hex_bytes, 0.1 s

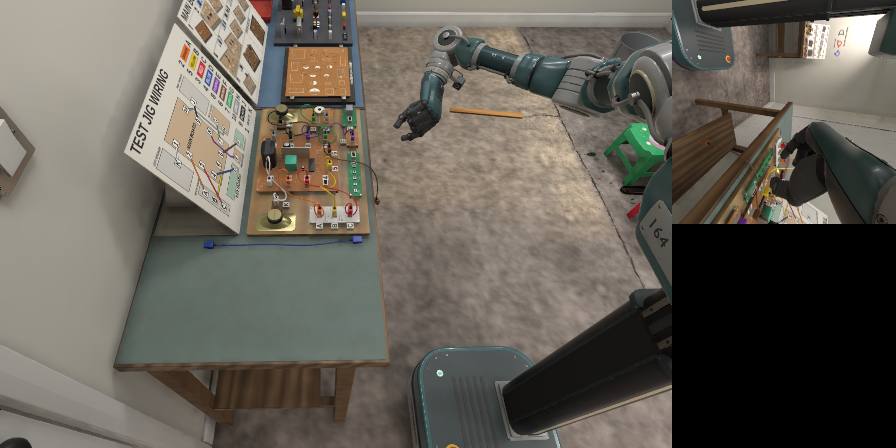R 173 672 749, -75 63 -22, 28 0 -96, 17, tips 15 25 124, 15 69 125, 7 44 74, -10 41 66, -21 39 59. Base. Camera 1550, 1 82 57, 100 -1 0

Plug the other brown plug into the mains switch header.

83D8147D27DC7E97E1D32800800800800800800800800800800800800800800800800800800
